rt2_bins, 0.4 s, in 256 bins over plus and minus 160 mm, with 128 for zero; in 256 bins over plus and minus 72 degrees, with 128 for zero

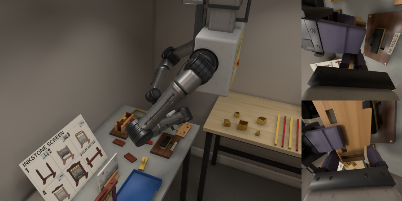R 233 13 157, -67 22 -71, 67 -23 -71, 76. L 232 68 166, 68 -23 -70, -66 23 -71, 13. Base. Camera -161 1259 1114, 32 -78 -53, -93 -38 0

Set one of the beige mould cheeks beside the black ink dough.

0 137 122 136 128 126 128 50 125 128 121 130 140 131 254 128 128 128
